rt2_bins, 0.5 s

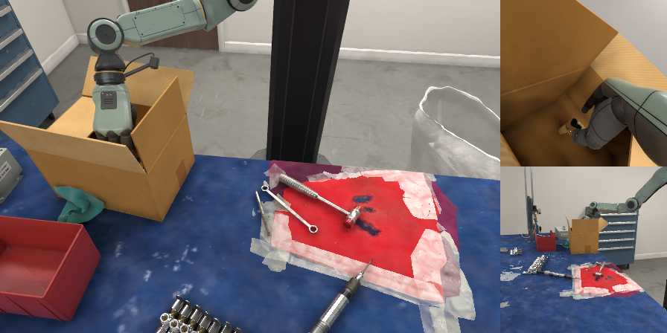R 580 -423 120, 0 0 -100, 98 20 0, 24, tips 19 26 148, 20 86 150, 8 52 89, -14 48 79. Camera 1124 -67 681, -68 -8 -73, -12 99 0

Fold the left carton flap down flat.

0 128 129 135 128 128 128 201 128 128 128 128 128 128 128 128 128 128 128 128
